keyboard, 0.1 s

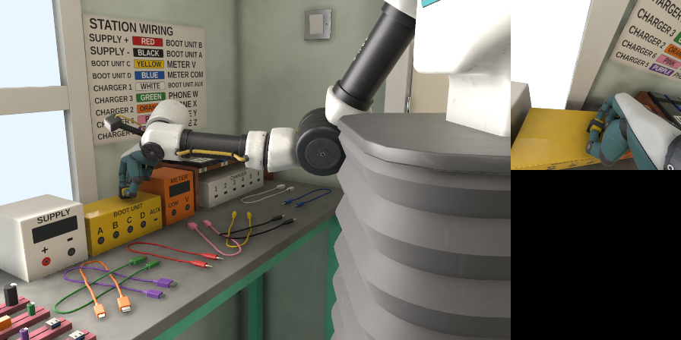R -292 271 915, -29 96 -5, -51 -10 86, 9, tips 17 30 107, 18 63 107, 6 45 62, -10 43 56, -22 42 51. Base. Camera 361, 0 23 97, 100 0 0

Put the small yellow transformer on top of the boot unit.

> d1 w1 x9
